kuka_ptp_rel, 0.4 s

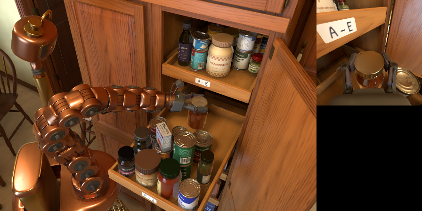R joints -15 -6 10 34 54 -13 119, 567 7 1368, 97 -15 -18, -16 -99 -2, 65. Torso joints 644. Camera 197 -753 2085, 17 73 -66, 97 -24 0

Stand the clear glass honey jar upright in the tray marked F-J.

PTP_REL {A1 -13.30, A2 2.48, A3 1.91, A4 0.94, A5 1.83, A6 -7.87, A7 6.22}
GRIP(52.2)
